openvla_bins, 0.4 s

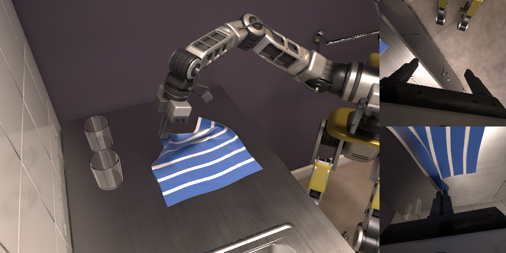R -70 18 880, -28 80 52, 42 59 -69, 3. L 459 18 774, 3 75 66, 91 25 -33, 110. Camera 1637, -3 -75 -66

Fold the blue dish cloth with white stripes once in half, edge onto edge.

141 178 105 128 128 128 0 128 128 128 128 128 128 255
